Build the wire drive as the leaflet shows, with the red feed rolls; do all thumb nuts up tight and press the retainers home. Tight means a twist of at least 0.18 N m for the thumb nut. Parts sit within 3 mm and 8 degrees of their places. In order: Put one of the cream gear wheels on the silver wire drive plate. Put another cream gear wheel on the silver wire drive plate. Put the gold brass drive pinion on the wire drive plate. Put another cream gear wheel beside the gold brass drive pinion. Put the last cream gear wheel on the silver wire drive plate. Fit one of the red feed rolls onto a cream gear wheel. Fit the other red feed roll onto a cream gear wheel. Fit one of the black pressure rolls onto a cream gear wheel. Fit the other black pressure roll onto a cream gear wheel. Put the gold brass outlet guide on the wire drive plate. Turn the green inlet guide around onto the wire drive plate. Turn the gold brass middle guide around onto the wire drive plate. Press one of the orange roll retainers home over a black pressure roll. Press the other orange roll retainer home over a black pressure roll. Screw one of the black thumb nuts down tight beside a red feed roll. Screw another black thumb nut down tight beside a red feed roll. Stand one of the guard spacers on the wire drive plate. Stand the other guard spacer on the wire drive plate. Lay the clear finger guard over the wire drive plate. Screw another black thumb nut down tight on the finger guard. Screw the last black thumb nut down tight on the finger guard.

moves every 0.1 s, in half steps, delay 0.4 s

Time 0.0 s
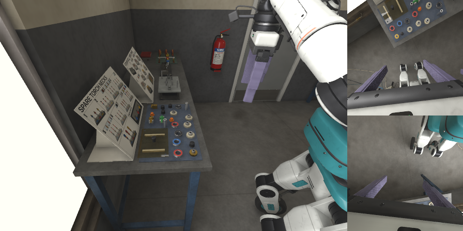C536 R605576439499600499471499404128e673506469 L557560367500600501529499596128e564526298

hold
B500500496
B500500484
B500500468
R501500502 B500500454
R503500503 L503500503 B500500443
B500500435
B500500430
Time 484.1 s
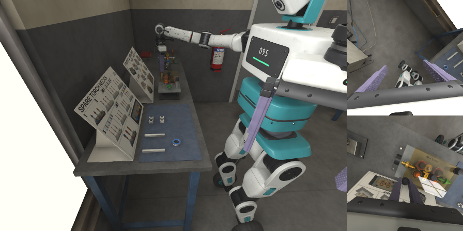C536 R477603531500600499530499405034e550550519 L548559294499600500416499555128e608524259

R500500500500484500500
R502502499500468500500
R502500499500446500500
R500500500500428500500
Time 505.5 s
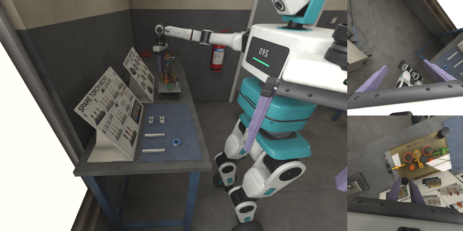C536 R477603530499600499457498410028e551546520 L548559294499600500416499555128e608524259

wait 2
R500502500500514500500
R500502500500534500500
R500504500500554500500
R500502500500572500500
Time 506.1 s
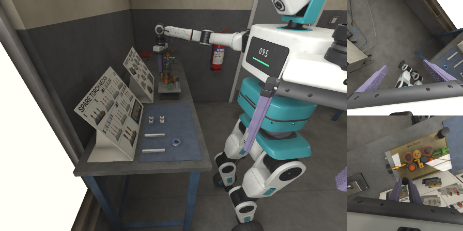C536 R477603530499600499457499410022e551546520 L548559294499600500416499555128e608524259

R500502500500588500500
R500504500500598500500e501496502
R500504500500602500500
R500502500500604500500
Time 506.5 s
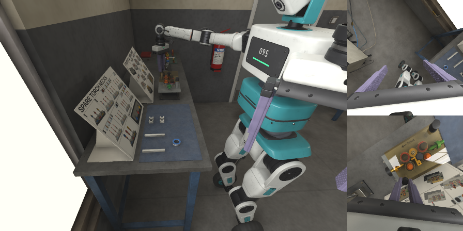C536 R477603530499600499437499422022e551546520 L548559294499600500416499555128e608524259

R500502500500604500500
R500502500500604500500
R500502500500604500500
R500502500500604500500
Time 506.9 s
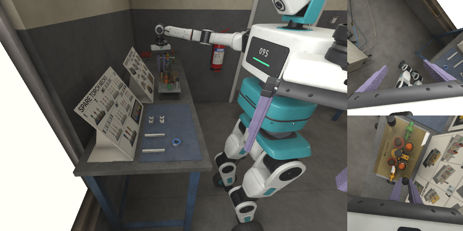C536 R477603530498600500402499482022e551546520 L548559294499600500416499555128e608524259

R500502500500604500500
R500502500500606500500
R500502500500606500500
R500502500500604500500
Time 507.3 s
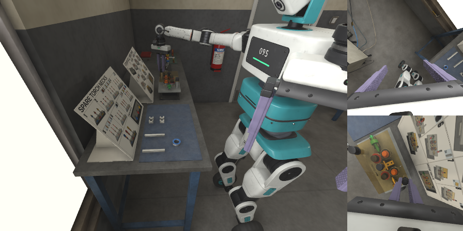C536 R477603530499600501417498556022e551546520 L548559294499600500416499555128e608524259

R500502500500604500500
R498502501500604500500
R498502501500604500500
R498502501500604500500
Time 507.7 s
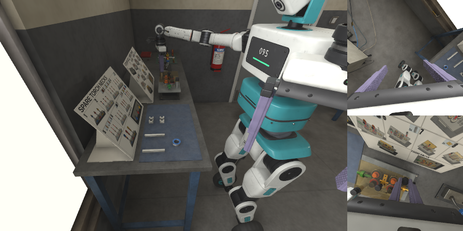C536 R477603530500600502482498598022e551547519 L548559294499600500416499555128e608524259

R498502501500604500500
R500502500500604500500
R500502500501606502500
R500502500501606502500
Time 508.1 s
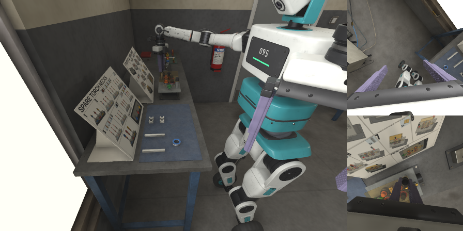C536 R477603530501600501557498582022e550548519 L548559294499600500416499555128e608524259

R500502500500606500500
R500502500499606498500
R500502500500606500500
R501502502500604500500
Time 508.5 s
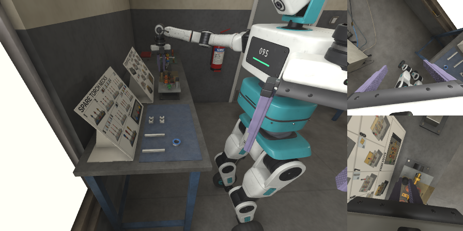C536 R477603530501600500598499519022e550548519 L548559294499600500416499555128e608524259

R501502502500592500500
R501502502500576500500
R501502502500556500500
R500502500500540500500
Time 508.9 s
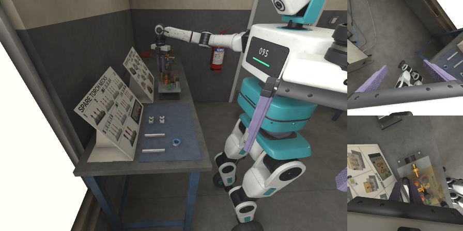C536 R477603530501600499583499444023e550549519 L548559294499600500416499555128e608524259

R500502500500524500500
hold
hold
R500502500500500500515
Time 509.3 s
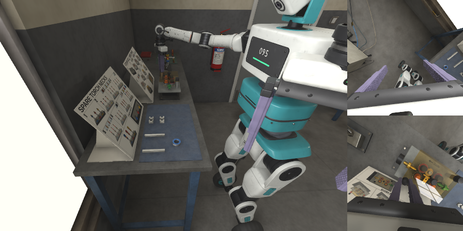C536 R477603531500600499540499409023e550550519 L548559294499600500416499555128e608524259

R500502500500500500506
hold
hold
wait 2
R500498500
